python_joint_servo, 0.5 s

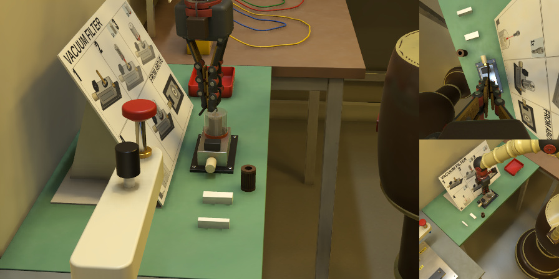R joints -39 17 30 88 0 47 -52, 472 361 125, -4 -3 -100, 100 3 -4, 2. Torso joints 257. Camera 76 1458 616, 31 -84 -44, -94 -33 -1
arm.servo_j([-0.684, 0.305, 0.522, 1.540, 0.000, 0.822, -0.914])
arm.gripper.move(0.002)
torso.move(0.257)

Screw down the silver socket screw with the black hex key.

arm.servo_j([-0.656, 0.320, 0.515, 1.522, 0.029, 0.827, -0.570])
arm.gripper.move(0.000)
